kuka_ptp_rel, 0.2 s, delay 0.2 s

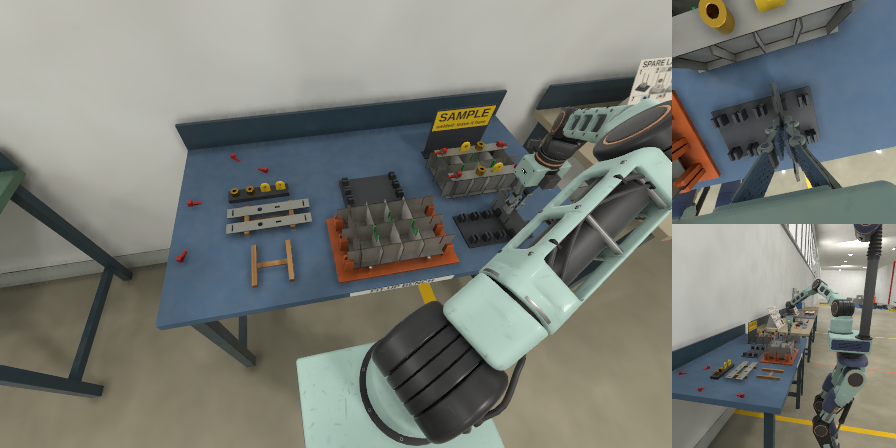R joints 67 64 30 65 -31 59 -35, 423 -501 71, 0 0 -100, -1 -100 0, 2. Torso joints 402. Base. Camera -8 121 729, 58 -12 -81, -20 -98 0

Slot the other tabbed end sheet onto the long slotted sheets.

PTP_REL {A1 0.19, A2 -3.37, A3 0.49, A4 1.87, A5 1.06, A6 1.49, A7 0.33}
GRIP(0.0)
